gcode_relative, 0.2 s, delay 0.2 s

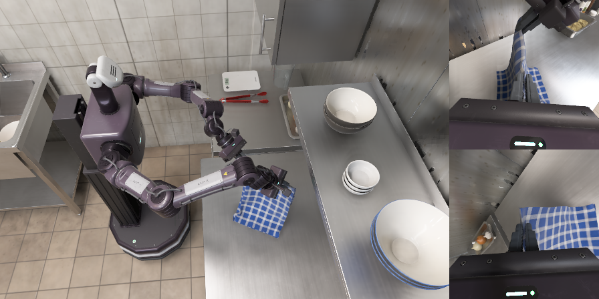R 727 -336 1112, 59 24 -77, -45 -69 -57, 4. L 597 -235 1113, 62 -57 -54, -67 -74 0, 5. Camera 463 -913 2172, 3 59 -81, 100 -8 -2

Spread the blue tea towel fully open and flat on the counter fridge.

T1 G91 G1 X12.3 Y14.8 Z25.3 A3.3 B-2.6 C-4.3 S0.0
T2 G91 G1 X21.2 Y24.0 Z25.7 A3.3 B-2.8 C-4.6 S6.2
